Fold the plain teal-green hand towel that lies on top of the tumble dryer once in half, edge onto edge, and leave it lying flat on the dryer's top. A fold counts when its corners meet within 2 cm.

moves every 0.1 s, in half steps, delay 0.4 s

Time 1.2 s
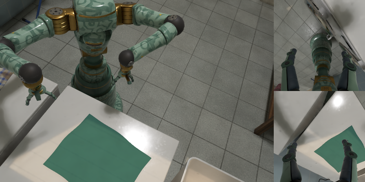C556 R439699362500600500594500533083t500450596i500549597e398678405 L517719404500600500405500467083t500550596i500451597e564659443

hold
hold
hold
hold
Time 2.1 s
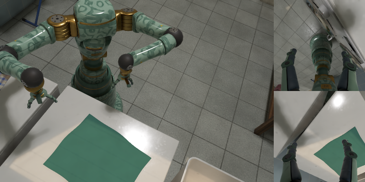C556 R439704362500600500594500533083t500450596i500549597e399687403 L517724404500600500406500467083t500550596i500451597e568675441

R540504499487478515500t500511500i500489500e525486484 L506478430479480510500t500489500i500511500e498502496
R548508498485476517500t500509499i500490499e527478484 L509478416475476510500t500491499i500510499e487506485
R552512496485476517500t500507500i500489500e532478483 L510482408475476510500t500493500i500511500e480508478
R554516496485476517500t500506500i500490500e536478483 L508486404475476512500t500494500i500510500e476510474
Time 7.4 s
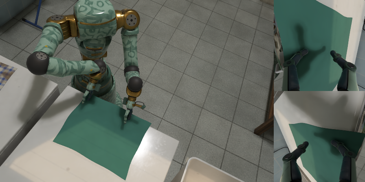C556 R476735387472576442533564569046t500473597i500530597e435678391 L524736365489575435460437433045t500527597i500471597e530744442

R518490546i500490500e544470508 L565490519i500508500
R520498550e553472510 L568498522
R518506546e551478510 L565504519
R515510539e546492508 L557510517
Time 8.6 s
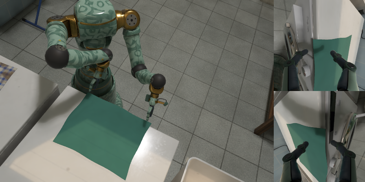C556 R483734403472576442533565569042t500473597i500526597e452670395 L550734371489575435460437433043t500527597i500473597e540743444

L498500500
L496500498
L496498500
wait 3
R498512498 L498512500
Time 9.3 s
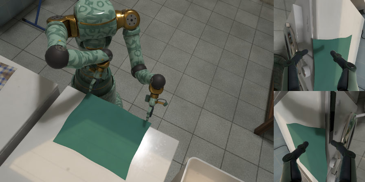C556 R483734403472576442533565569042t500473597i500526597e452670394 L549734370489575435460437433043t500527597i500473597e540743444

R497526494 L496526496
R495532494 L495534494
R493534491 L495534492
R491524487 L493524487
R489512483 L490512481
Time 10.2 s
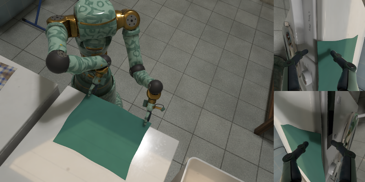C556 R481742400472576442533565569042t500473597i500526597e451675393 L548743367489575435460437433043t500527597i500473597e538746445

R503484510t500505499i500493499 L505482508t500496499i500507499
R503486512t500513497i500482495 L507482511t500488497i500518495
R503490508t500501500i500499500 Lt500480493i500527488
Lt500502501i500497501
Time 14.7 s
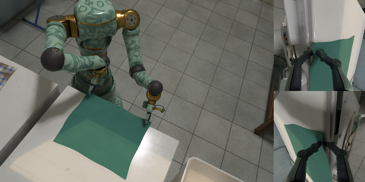C556 R480739397472576442533565569000t500500596i500511597e448673393 L547739365489576435460437433000t500499595i500488597e537743442

Rt500526475i500462464
Rt500526474i500462462
Rt500527473i500462461
Rt500527472i500461459
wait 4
R498496502 L498496502
R500484506502500498500 L500484504
R503472510504500498500 L501470508
R507458517506500497500 L507456517t500494497i500512495
R510448523508500497500 L510448523t500493496i500513494
R512442527510500495500i500462460 L510440527t500492495i500515493
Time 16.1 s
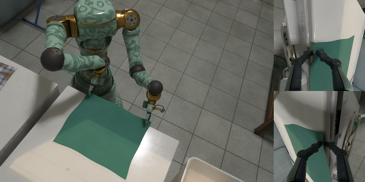C556 R480738397472577442533564569000t500501595i500511596e448673393 L547739365489575435460437433000t500499595i500489597e537743442

R512436527510500495500t500525475 L510436527t500491495i500516492e523474486
R508434523512500495500 L508434521t500490494i500518491
R503436512513500493500 L505436512t500489493i500519490
R491448487508500495500 L491448487t500489493i500520489
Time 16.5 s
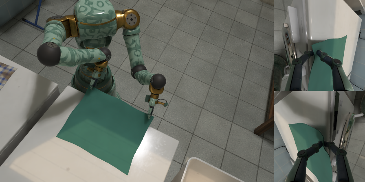C556 R482729401474580447535559572000t500502594i500509596e445667395 L549729368489575435460437433000t500499595i500490597e539740440

R481464466 L481466466t500488492i500521488
R479482460 L479482462t500487491i500522487
R483494464i500463461 L483492466t500486491i500523486
R490498481 L490498481t500486490i500524485
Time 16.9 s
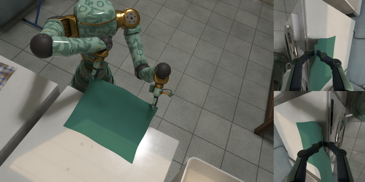C556 R483715404478586454537551577000t500502594i500509596e440660398 L551715371489575435460437433000t500499595i500490596e543734436

L496498496t500485489i500525483
Lt500485488i500526482
Lt500484488i500527481
Lt500483487i500528480
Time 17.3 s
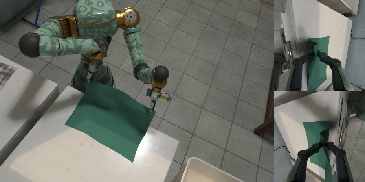C556 R480711396478586455538550578000t500503594i500509595e431661398 L546712363489576435460437433000t500498594i500491596e541728431

Li500528479
Lt500482486i500529478
L502500504t500482485i500530476
Lt500481484i500531475
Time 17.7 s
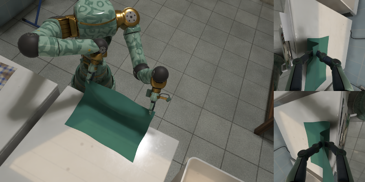C556 R479711396478586455538550578000t500503594i500509595e430661398 L546712363489575435460437433000t500497594i500492595e541727430

Lt500480483i500532473
Lt500480482i500533472
Lt500479481i500533470
Lt500479480i500534469
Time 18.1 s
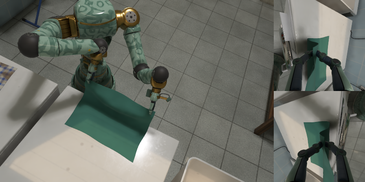C556 R479711396478586455538550578000t500503594i500509595e430661398 L547712363489575435460437433000t500497594i500492595e541727430

Lt500478479i500535467
Lt500478478i500535466
Lt500478477i500536464
Lt500477477i500536463
Lt500478477i500536462
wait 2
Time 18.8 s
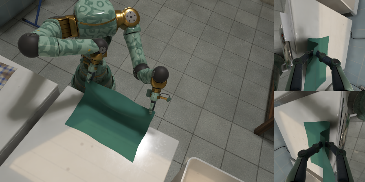C556 R479711396478586455538550578000t500503594i500509595e430661398 L547712363489575435460437433000t500496593i500491595e541728430

Lt500480479
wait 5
R493498489498500502500e494496503 L495496486500500498500
R486498477494502503500 L491496465499498494500
R481506466490502503500 L486506453499498492500
R475518458490502505500 L482516448499498492500
R476528456490502505500 L478526450497498490500
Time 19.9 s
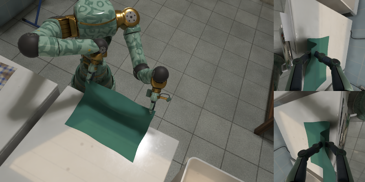C556 R479712396478586454537551578000t500503594i500509595e430661398 L547712363489575435460437433000t500494592i500491596e541728430

R475536458490502505500 L478534452497500492500
R477542460492502503500 L480542456499500492500
R477544462494502503500 L479544458499498492500
R477544462494500503500 L479544460499498494500
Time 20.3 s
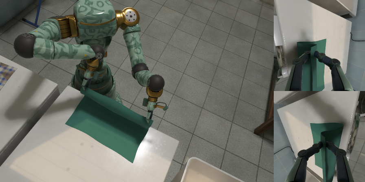C556 R475714387474582449537557573000t500503593i500509595e426662398 L543714352495575434458439433000t500494592i500491596e538724427

R479544464494500503500 L481544464498500496500t500480480
R482542470 L485540469
R484536475 L486534475
R488528481 L490528481i500537461
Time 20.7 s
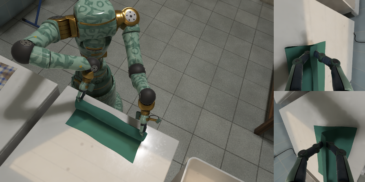C556 R470724377471578445536562569000t500504593i500509595e423669396 L538724341500575434454441434000t500494591i500491596e534723425

R491520487 L493518487
R497510494 L499508494t500480479
hold
hold
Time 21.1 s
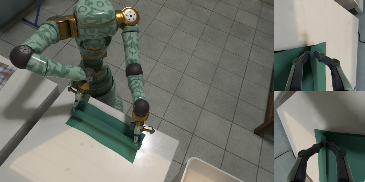C556 R466733370470577443535564568000t500504593i500509596e421674395 L535733334501574433454441434000t500493592i500491596e530720423

hold
R500496504t500520480i500465466 L502496504t500483483i500535466
R500494502t500505494i500478486 L500496502t500498497i500522486
R498496500t500483503i500503500 L500496502t500521504i500497499
Rt500475503i500514501 L500496502t500528505i500487501
R500498500t500473503i500516501 L500496502t500530504i500483501
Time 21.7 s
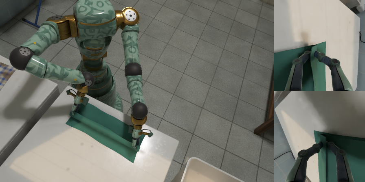C556 R465735368470576443535564568000t500504593i500509596e420676394 L534735332501574433453441434000t500493592i500491596e529718422

R498496498t500483501i500514501 L498496500t500518501i500486501
R497496494t500495500i500506500 L494496496t500505500i500494500
R495496492 L493496493i500499500
R493494487t500502500 L491494489496500500500t500497500
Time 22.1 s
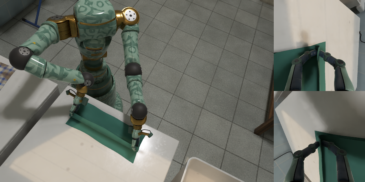C556 R464735368470577443535564568008t500491595i500510596e419676395 L533735331501574433453441434008t500509595i500490595e529718422

R492492481 L491492487492500501500
R490488481 L489488485486500501500
R490484481 L489486487482500501500
R490480481e496488506 L489480489482500503500
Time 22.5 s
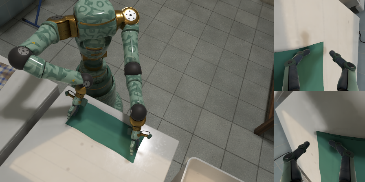C556 R463734366470577443535564568036t500476596i500523597e418676395 L532734330501574433453441434037t500524596i500477597e528715421

R491476483 L491474491484500503500
R495468490 L494466496486500501500
R498460498 L498460500490500501500
R503450510 L505450512500500500500
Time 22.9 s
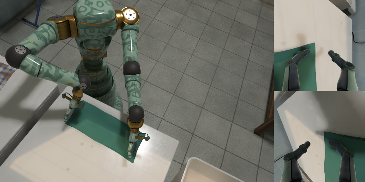C556 R461732361470577443535564568035t500477596i500523596e416676396 L530732325500568426454435440034t500523596i500477597e526713420

R512442523 L514442525512500499500
R521440540 L523438540516500499500
R528440552 L528440552516500499500e528490500
R531448561 L531448557516500499500
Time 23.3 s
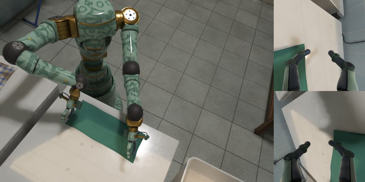C556 R460726358470577443535564568035t500477596i500523596e414672398 L528726323500560420455428447034t500523596i500477597e526712420

R531456561 L533456557514500499500
R528466554 L530466553510500499500
R522476546 L524476544508500499500
R512486527 L514486527
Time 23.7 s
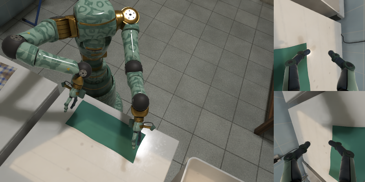C556 R463713366470577443535564568035t500477596i500523596e415666400 L533713330500568426454435440034t500523596i500477597e530710420

R503494508
hold
hold
hold
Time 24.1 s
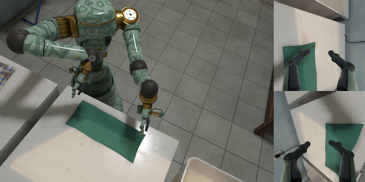C556 R470705378470577443535564568035t500477596i500523596e420660401 L539705341501574433453441434034t500523596i500477597e535711421

hold
hold
hold
hold
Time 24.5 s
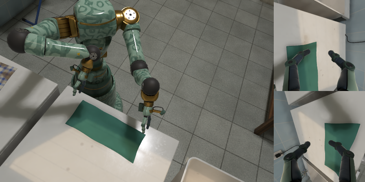C556 R470705378470577443535564568035t500477596i500523596e421660401 L540705342501574433453441434034t500523596i500477597e535711421

hold
hold
hold
hold
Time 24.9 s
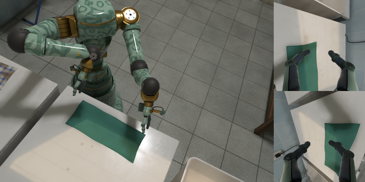C556 R470705378470577443535564568035t500477596i500523596e421660401 L539705342501574433453441434034t500523596i500477597e535711421

hold
